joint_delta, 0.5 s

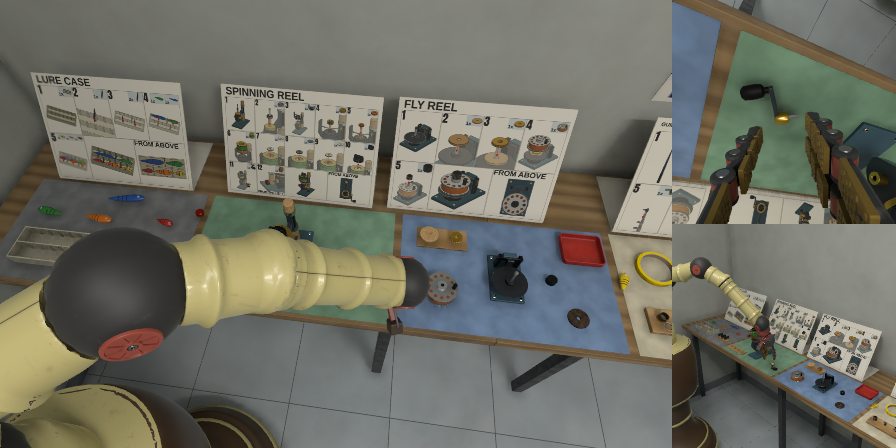R joints 75 24 39 73 35 49 -108, 312 -575 91, 42 11 -90, -15 99 5, 44. Torso joints 158. Base. Camera -58 -470 932, 54 -7 -84, -17 -99 -2

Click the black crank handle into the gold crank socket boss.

R492518504485462471467500 B500500500
